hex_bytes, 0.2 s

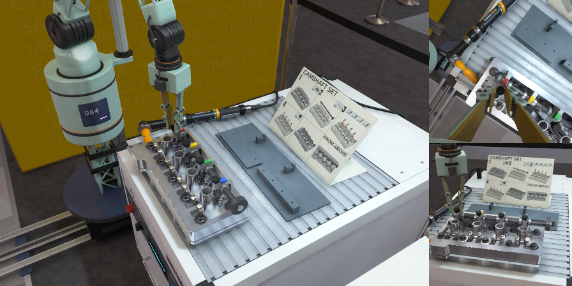R -148 796 1095, 0 100 0, 83 0 -56, 24. Camera 995, 0 63 78, 100 0 0

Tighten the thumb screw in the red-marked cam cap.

8008008007FB802BEFFFF
